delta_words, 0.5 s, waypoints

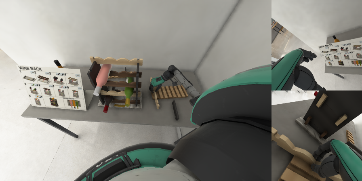R 160 621 493, -1 100 -1, -100 -1 -9, 8, tips 15 36 124, 24 59 125, 7 59 126, -10 40 64, -21 40 58. L -531 90 184, 0 100 0, 45 0 -89, 96, tips 15 12 123, 21 -106 124, 4 -106 125, -13 -107 122, -28 -104 102. Base. Head -27 50. Camera 657, 1 78 62, 100 -1 0

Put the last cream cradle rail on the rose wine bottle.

R right 1 up 50 close 8t501512496i499495498m499494497r500500496l500500496 L right 0 E501500
